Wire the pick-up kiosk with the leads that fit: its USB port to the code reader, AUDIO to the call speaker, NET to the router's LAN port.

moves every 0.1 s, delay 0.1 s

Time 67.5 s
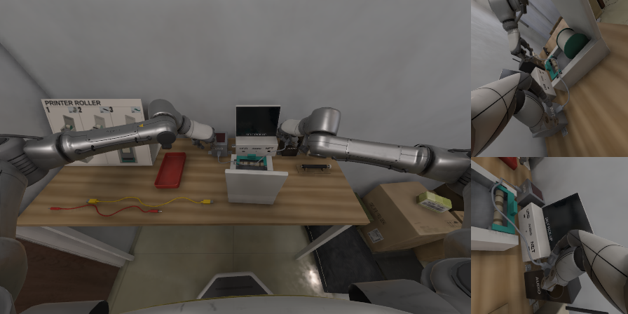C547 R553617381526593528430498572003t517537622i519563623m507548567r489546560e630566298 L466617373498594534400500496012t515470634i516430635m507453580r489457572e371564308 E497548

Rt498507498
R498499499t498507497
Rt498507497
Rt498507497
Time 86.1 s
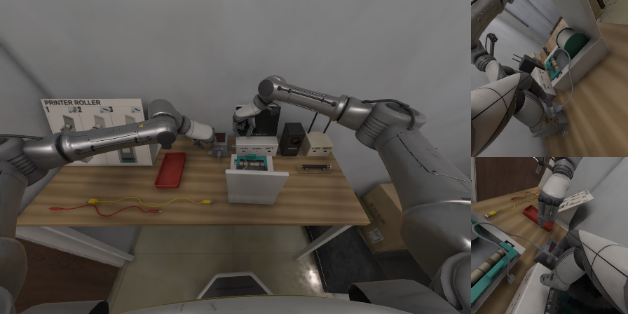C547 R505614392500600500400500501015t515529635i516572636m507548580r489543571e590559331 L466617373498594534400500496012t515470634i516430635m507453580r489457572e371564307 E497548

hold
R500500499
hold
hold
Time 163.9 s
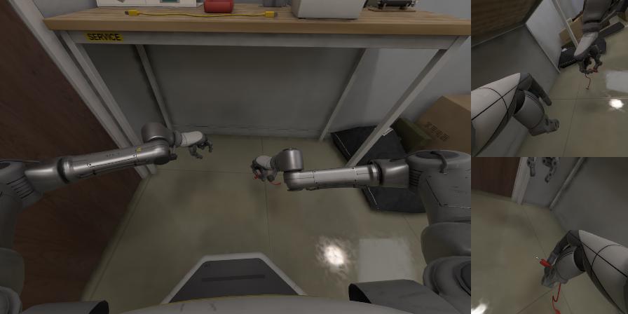C547 R524651362498600499440500580000t518541622i519563623m507548570r489546562e618574309 L463631376525596512424527441019t515474634i516425636m507453580r489457571e366576299 E497548

R498470500e501476507 L498516500492492492500t500499500i500501500m500500501r500501500
R498471500t500505498i501495498 L499516501492493491500t500496499i500504499m500499500r500500499
R496471500t500505498 L499518501492493491500t500492499i501507499m500500497r500499497
R494472500t500505498 L499519500491493492500t500501501i500498501m500500501r500499500
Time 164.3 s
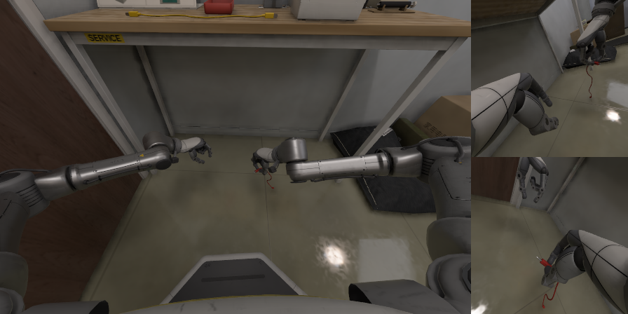C547 R523640363498600499440500580000t518542622i519563624m507548570r489546562e619566311 L462639376536593503434528430011t515469633i517431634m507453579r489456570e367582297 E497548

R493471500t500505498 L499518499491492492500i499495501
R491471500t500505498 L501518499492492492500t499505501m500500502
R490470500t500505498 L503519499492493492500
R489470500t500505498 L505519500492493492500
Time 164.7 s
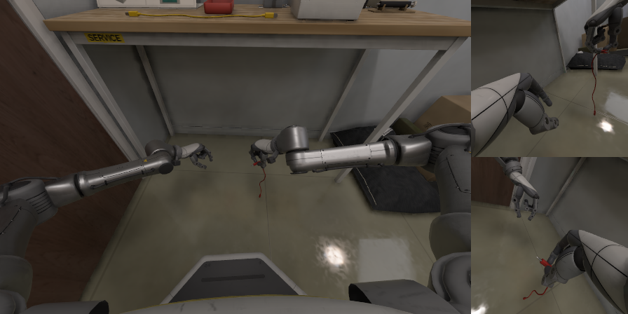C547 R519628363498600499440500580000t518542622i519563624m507548570r489546562e618559314 L463647376547588495446525420016t515472634i516427635m507453580r489456571e369588295 E497548

R487471500t500505498e491480511 L508519499492493492500
R486472500t500505498 L508520499492492492500
R486472500t500505498 L509519499492492492500
R485471500t500505498 L509519499491493491500
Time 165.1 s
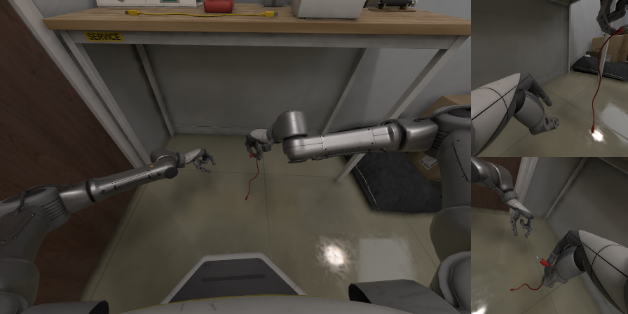C547 R514615363498600499440500580000t518542622i519563624m507548570r489546562e614550318 L467654376558581490458520412016t515472634i516427635m507453580r489456571e373596294 E497548

R484471500t500505498 L510520499491493491500
R482470499t500505498 L511521498492492492500
R481471498t500505498 L512522497492492492500
R480471498t500505498 L513520498492493492500
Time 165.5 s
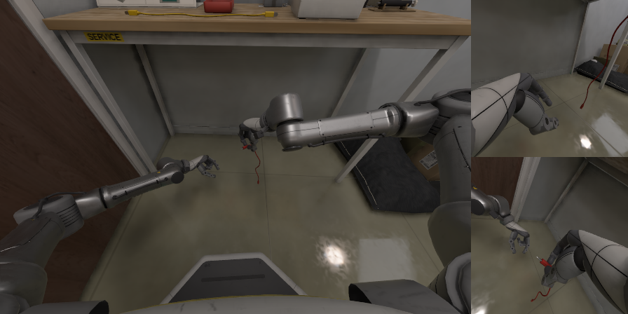C547 R506603363498600498440500580000t518542622i519563624m507548570r489546562e609544322 L472663375569571487470512406016t515472634i516427635m507453580r489456571e378603292 E497548

R479471499t500505498e480480512 L514521499492493492500
R478472500t500505498 L514522499492492492500e518516499
R478474500t500505498 L512521498492493493500
R483481500t500505498 L509518498494494495500
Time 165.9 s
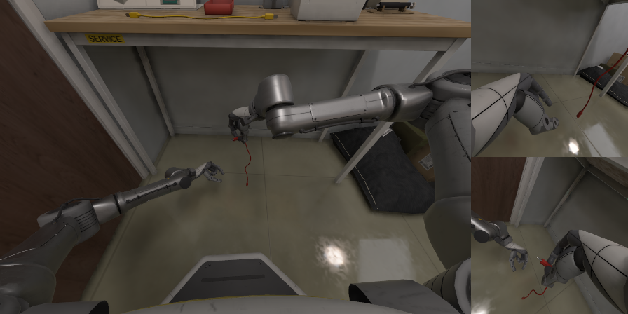C547 R497593363498600498440500580000t518542622i519563624m507548570r489546562e601536327 L478672374579560486480503402016t515472634i516427635m507453580r489456571e385609292 E497548

R488484500t500505498 L506509500496496496500
Rt500505498 L503504499
R499497500t499505498
Rt499505498
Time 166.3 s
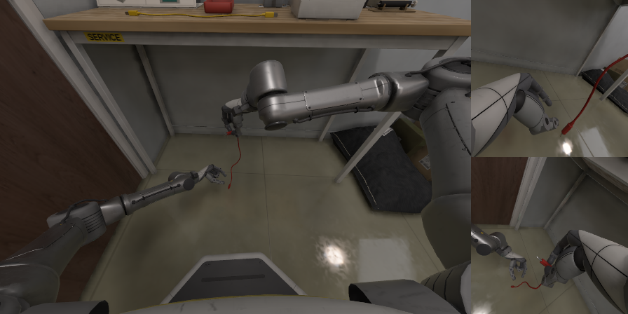C547 R494589363498600498440500580000t518542622i519563624m507548570r489546562e599534328 L480675375581557487484500401016t515472634i516427635m507453580r489456571e387611293 E497548

Rt499505498
R500500499t499505498
Rt499505498
Rt499505498
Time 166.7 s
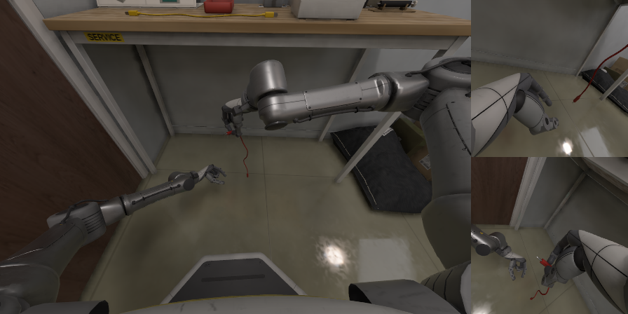C547 R494589363498600498440500580000t518542622i519563624m507548570r489546562e599534328 L480675375581557487484500401016t515472634i516427635m507453580r489456571e387611293 E497548

Rt499505498 L501498500
Rt499505498
Rt499505498i501495498
Rt499505498
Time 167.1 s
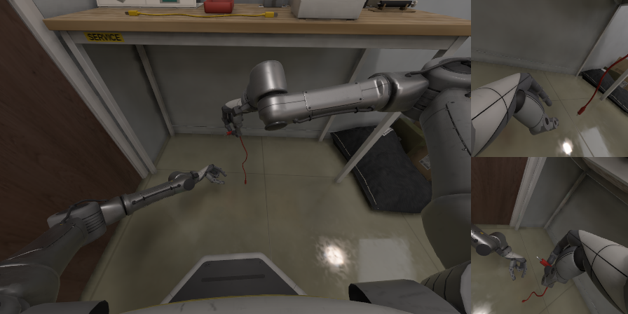C547 R494589363498600498440500580000t518542622i519563624m507548570r489546562e599534328 L480675375581557487484500401016t515472634i516427635m507453580r489456571e387611293 E497548

Rt499505498
Rt499505498
Rt499505498
Rt499505498
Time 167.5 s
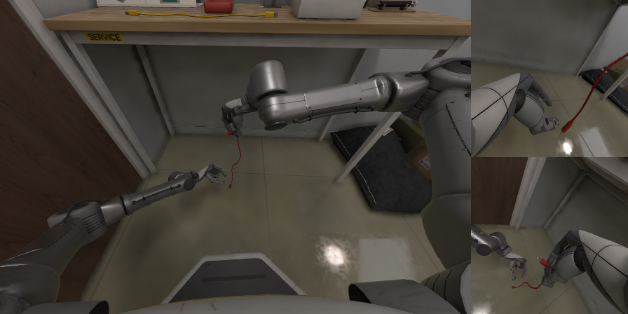C547 R494589363498600498440500580000t518542622i519563624m507548570r489546562e599534328 L480675375581557487484500401016t515472634i516427635m507453580r489456571e387611293 E497548

Rt499505498
Rt499505498
Rt499505498
Rt499505498
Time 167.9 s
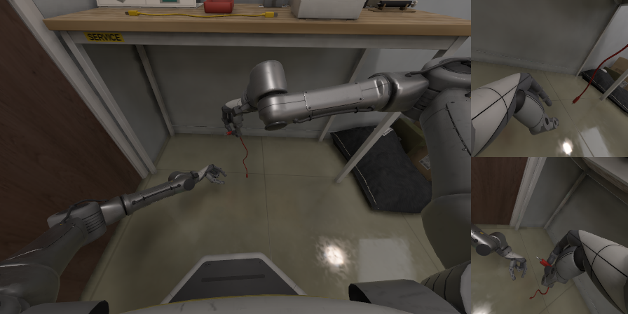C547 R494589363498600498440500580000t518542622i519563624m507548570r489546562e599534328 L480675375581557487484500401016t515472634i516427635m507453580r489456571e387611293 E497548

Rt499505498
Rt499505498
Rt499505498
Rt499505498
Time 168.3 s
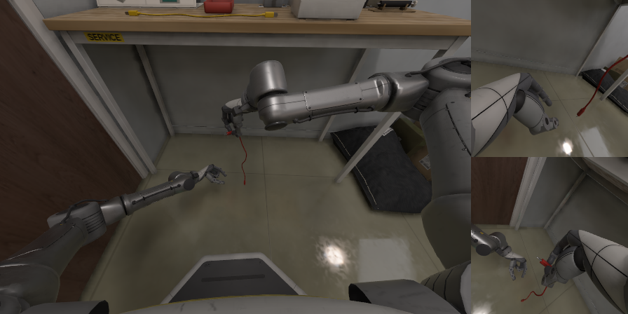C547 R494589363498600498440500580000t518542622i519563624m507548570r489546562e599534328 L480675375581557487484500401016t515472634i516427635m507453580r489456571e387611293 E497548

Rt499505498
Rt499505498
Rt499505498
Rt499505498
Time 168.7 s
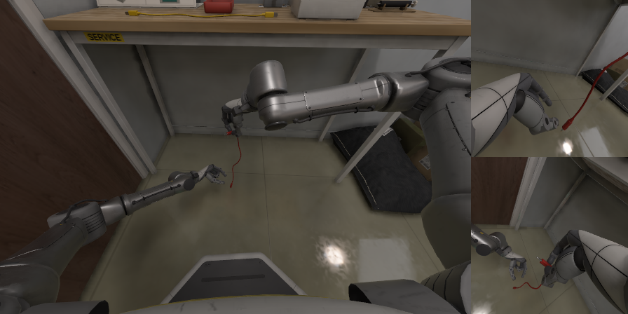C547 R494589363498600498440500580000t518542622i519563624m507548570r489546562e599534328 L480675375581557487484500401016t515472634i516427635m507453580r489456571e387611293 E497548

Rt499505498
Rt499505498
Rt499505498
Rt499505498
